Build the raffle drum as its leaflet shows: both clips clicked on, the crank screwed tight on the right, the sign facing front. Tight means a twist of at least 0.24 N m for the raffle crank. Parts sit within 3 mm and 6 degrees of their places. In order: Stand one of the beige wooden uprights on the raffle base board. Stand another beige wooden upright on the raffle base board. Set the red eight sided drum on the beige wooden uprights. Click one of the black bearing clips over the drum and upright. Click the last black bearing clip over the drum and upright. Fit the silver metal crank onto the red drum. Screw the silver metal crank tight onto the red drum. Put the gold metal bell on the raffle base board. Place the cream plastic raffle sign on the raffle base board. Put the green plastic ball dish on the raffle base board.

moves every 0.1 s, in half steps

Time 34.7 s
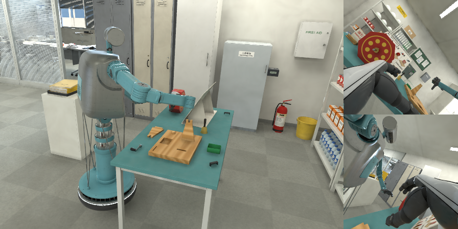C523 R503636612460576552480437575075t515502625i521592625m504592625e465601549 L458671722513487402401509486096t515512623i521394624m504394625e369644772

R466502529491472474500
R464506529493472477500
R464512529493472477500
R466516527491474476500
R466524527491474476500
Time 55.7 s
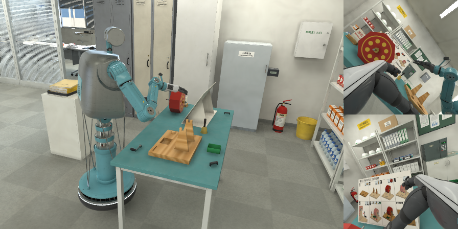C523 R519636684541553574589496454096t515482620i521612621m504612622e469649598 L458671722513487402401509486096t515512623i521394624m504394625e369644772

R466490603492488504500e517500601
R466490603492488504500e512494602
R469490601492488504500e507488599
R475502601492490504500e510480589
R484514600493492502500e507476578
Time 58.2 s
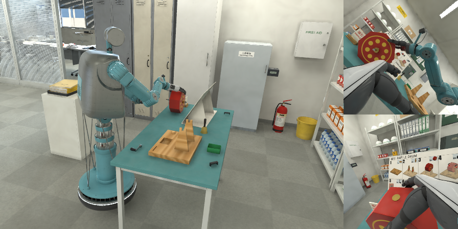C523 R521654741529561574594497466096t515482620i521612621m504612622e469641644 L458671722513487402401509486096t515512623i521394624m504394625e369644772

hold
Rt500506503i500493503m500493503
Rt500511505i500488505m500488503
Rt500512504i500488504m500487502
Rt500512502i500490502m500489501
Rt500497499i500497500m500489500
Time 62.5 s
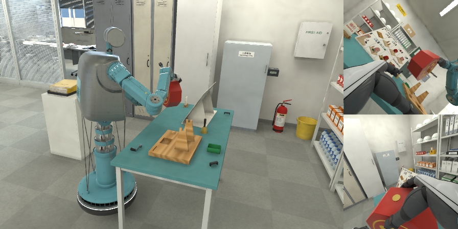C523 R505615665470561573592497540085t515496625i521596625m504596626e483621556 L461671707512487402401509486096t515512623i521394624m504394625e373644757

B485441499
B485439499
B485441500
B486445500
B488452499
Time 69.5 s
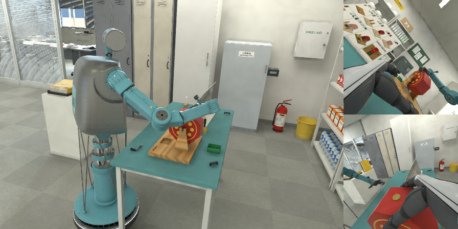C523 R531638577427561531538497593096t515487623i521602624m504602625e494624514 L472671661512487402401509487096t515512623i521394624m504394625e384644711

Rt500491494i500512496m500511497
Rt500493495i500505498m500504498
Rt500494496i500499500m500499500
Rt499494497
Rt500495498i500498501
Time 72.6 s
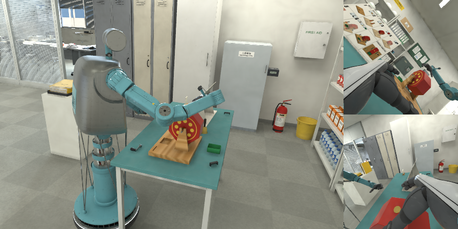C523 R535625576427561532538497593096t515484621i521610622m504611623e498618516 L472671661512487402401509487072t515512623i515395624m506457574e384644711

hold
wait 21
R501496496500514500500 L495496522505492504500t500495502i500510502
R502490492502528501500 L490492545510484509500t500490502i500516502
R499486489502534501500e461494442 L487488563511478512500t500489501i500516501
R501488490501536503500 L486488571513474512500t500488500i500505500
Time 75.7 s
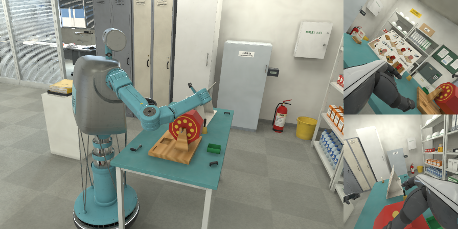C523 R536620573450558564577497563096t515484621i521610622m504611623e481614494 L468667690546511412412496453044t515494625i515414626m506457574e363626722

R500488492503536503500 L487486576515472513500t500500499i500498500m501500500
R499488491503536503500 L488488574515472513500t500504500m500500501
R499488491501536503500 L488488574516472515500
R499488491501536503500 L488486574516472515500
R500488492502536501500 L488486574514472515500
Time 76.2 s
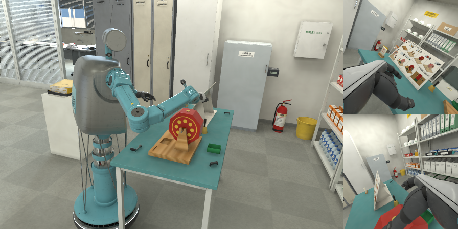C523 R537617572473556578594497534096t515484621i521610622m504611623e469614487 L465664711564530430428494431043t515493625i515413626m506457574e354616723

R500488494502536501500 L488486574514472515500
R500488494501536503500 L488488574515472513500
R500488494503536503500e476502490 L488488572515472513500
R500488494503536503500 L490486574516470515500
R498488493501536503500 L490486572514472515500
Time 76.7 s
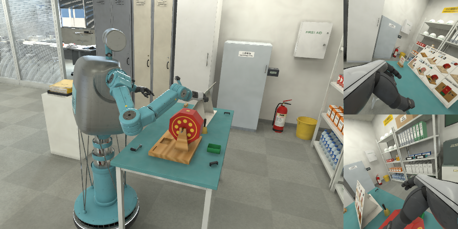C523 R538614570500554584600499501096t515484621i521610622m504611623e462616484 L462662731574548453448496414044t515494625i515413626m506457574e347615720

R500488494501534503500 L490488566515474513500e493512489
R499490496502530501500 L493492550512480510500
R501492498502522501500 L496492534508486507500
R501496498502512501500 L499496516
L501498504
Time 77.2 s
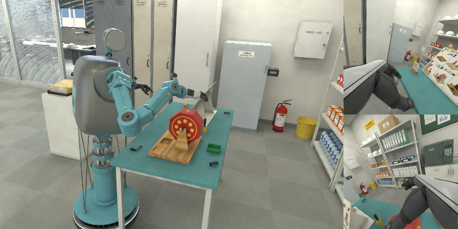C523 R539611569519553583598500478096t515484621i521610622m504611623e461618485 L461660744576557469463500407044t515494625i515413626m506457574e347617719

hold
hold
B500502499
B500505496
B501510492
B501515487
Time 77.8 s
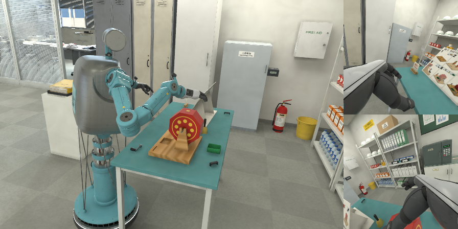C523 R537611569520553583597500477096t515484621i521610622m504611623e459618486 L462660745575558468461500408044t515494625i515413626m506457574e347617721

B501521482
B502526478
B503531475
B503535471
B503540466
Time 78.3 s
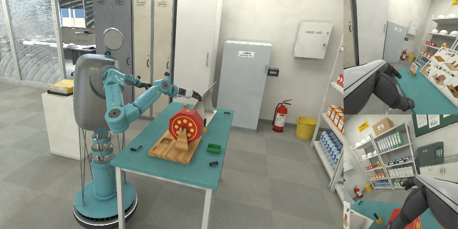C523 R529611571527553581595500468096t515484621i521610622m504611623e443618495 L469660752572558462454500411044t515494625i515413626m506457574e353617739

B503544462
B504548459
B505552457
B506556453
B506559450
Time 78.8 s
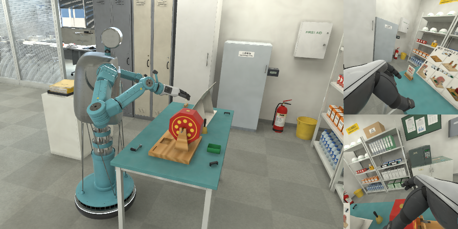C523 R514611575540553575588500453096t515484621i521610622m504611623e417618515 L484660764565558451440500420044t515494625i515413626m506457574e367617770

B506562448
B506565446
B507567444
B507569442
B508570440
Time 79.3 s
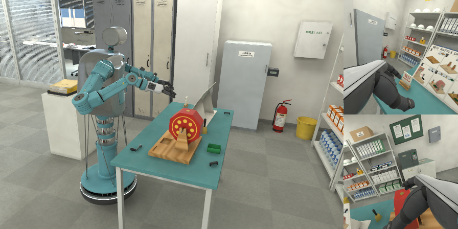C523 R495611586555553565577500436096t515484621i521610622m504611623e388618546 L506660777554558438424500434044t515494625i515413626m506457574e393617807

B508572439
R502500501 B508573439
B508573439
B508573438
B508572438
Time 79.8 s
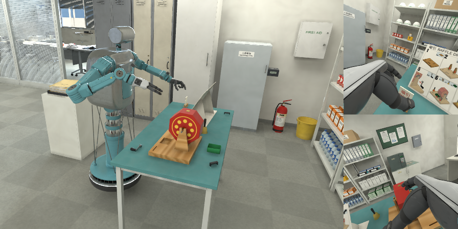C523 R478611601568553550560500420096t515484621i521610622m504611623e365618588 L533660784538558427411500454044t515494625i515413626m506457574e430617840

B508572439
B507571440
B507570441
B507568443
B507566445
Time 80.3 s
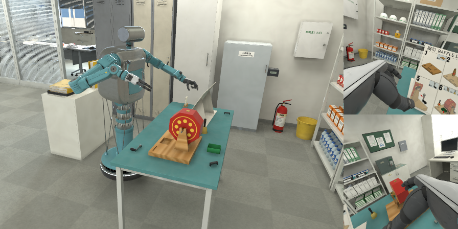C523 R465611620578553534540500408096t515484621i521610622m504611623e352618633 L560660786520557421403500475044t515494625i515413626m506457574e473617863

B506563447
B506560449
B506557452
B505554454
B504550457
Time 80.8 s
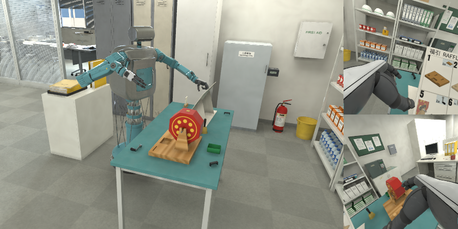C523 R458611637583553518521500402096t515484621i521610622m504611623e349618671 L583660782504558418400500494044t515494625i515413626m506457574e512617874

B504546461
B503542465
B503537469
L500500500 B503533473
B502528476
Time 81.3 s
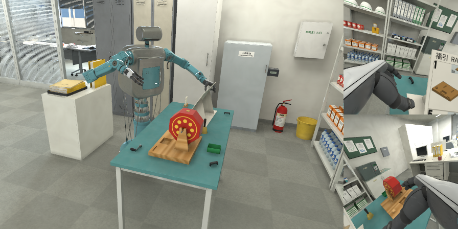C523 R455611650585553507509500400096t515484621i521610622m504611623e352618698 L598660777494557418400500507044t515494625i515413626m506457574e540617878

B501523480
B501518485
B501513490
B501507494
hold
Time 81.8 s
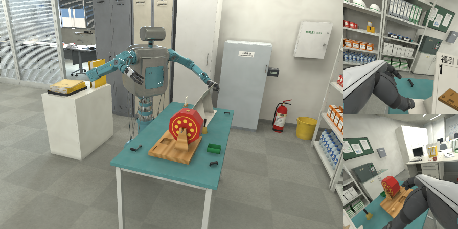C523 R455611655585553503503500400096t515484621i521610622m504611623e354618708 L604660774490557419401500513044t515494625i515413626m506457574e551617878

hold
hold
hold
hold
R500508500e508520500 L500508500e496516499
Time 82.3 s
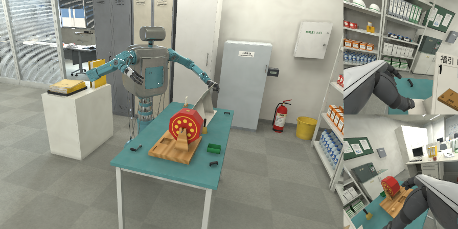C523 R454611654585553503503500400096t515484621i521610622m504611623e354618708 L604660774490557419401500513044t515494625i515413626m506457574e551617878

R501522498e520554498 L500522500e488542498
R503540499e530584499 L501540498e482568497
R503552499502500501500e533594502 L501552498e481580494
R501556498e532592506 L501556498e480582492
R500548500e526578504 L500548500500500500500e481572492
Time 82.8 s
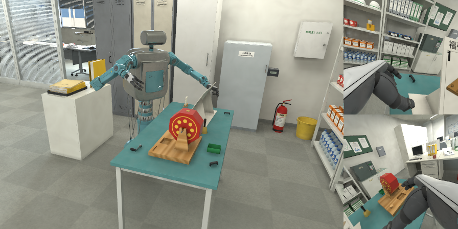C523 R455622654585553503503501400096t515484621i521610622m504611623e361638709 L604671774490558419401500513044t515494625i515413626m506457574e546634877

R500542500e523568501 L500542500e483564493
R500536500e521564500 L500536500e483564493
R499528502498500499500e523560494 L500528500e481564492
Re519544491 L499512502e483550495
R499500502 Le489526496
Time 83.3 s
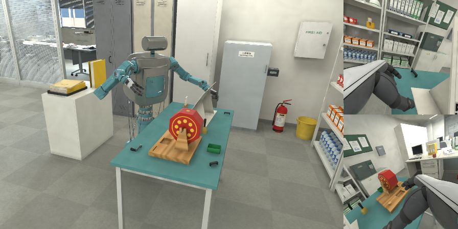C523 R455630654585553502503500400096t515484621i521610622m504611623e366654708 L604679774490558419401500513044t515494625i515413626m506457574e542650875

R497498501
L498500499
hold
L503502497
L515506486500504500500
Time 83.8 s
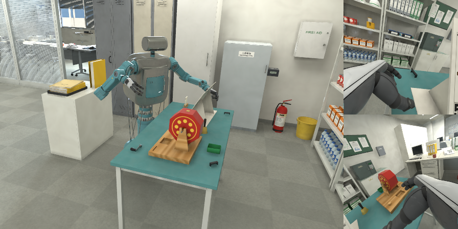C523 R454630654585553502503499400096t515484621i521610622m504611623e367654708 L604679774490558419401500513044t515494625i515413626m506457574e541651875

L532512470503508499500
L551518451504510499500
L565522438504508499500
L574524435
L574526435500498500500
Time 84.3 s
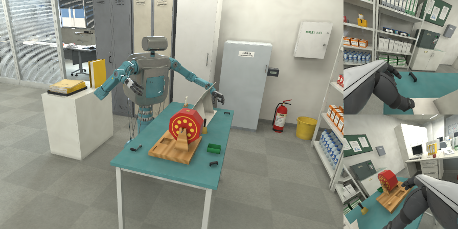C523 R454630654585553502503499400096t515484621i521610622m504611623e367654708 L618684761484560421402500519044t515494625i515413626m506457574e558648861

L568526435498494499500
L561524439496490499500
L543518455496488501500
L528512471
L513506485500496500500
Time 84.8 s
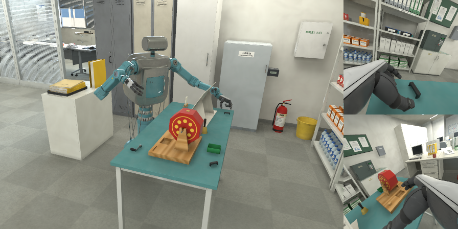C523 R454630654585553502503499400096t515484621i521610622m504611623e367654708 L631689748489557419401500513044t515494625i515413626m506457574e562655842

hold
L501502498500498500500
hold
hold
L498504485498498499500
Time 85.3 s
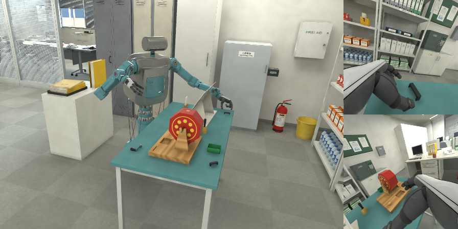C523 R454630654585553502503499400096t515484621i521610622m504611623e367654708 L632689747490557419401500512044t515494625i515413626m506457574e562656841

L497510468
L496512459500496500500
L495514461
L495514469
L498516479500498500500
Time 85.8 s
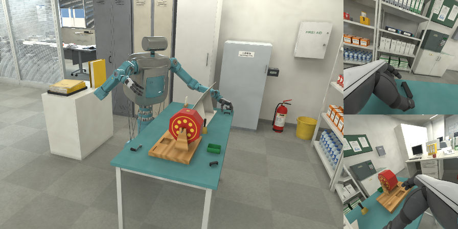C523 R454630654585553502503500400096t515484621i521610622m504611623e367654708 L631692738492557418400500510044t515494625i515413626m506457574e561660832

L500516485
L499514489
L500510494
L499504497
hold
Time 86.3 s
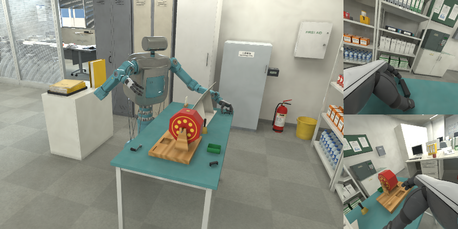C523 R454630654585553502503499400096t515484621i521610622m504611623e367654708 L631695735493557418400500509044t515494625i515413626m506457574e560661829

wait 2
Lt500496500i500504500
Lt500490500i500510500
Lt500489500i500511500
Lt500490500i500511500
Lt500493500i500505500
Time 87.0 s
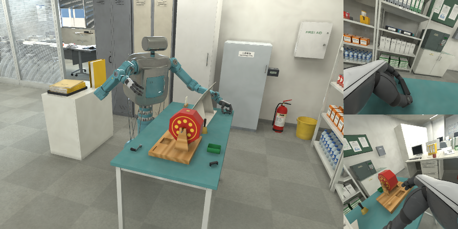C523 R454630654585553502503499400096t515484621i521610622m504611623e367654708 L631695735493557418400500509029t515484625i515423626m506457574e560661829

Lt500498499i500506499
Lt501484497i502519496m500500497
Lt502472492i504531490
Lt503467490i504533489m500500497
Lt503465490i504533489m500500497
Lt503467491i504532490m501500497
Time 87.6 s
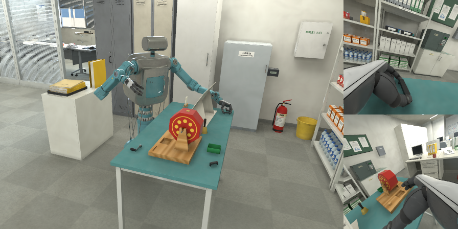C523 R454630654585553502503499400096t515484621i521610622m504611623e367654708 L631695735493557418400500509027t515483624i515426625m506457571e560661829

Lt502470492i504530491m501500497
Lt502473494i502527493m500500497
L500488500t502477495i501523494m500500497
L502468501t502480496i502520495m500500497
L506450495500502500500t502483497i502518496m500500497
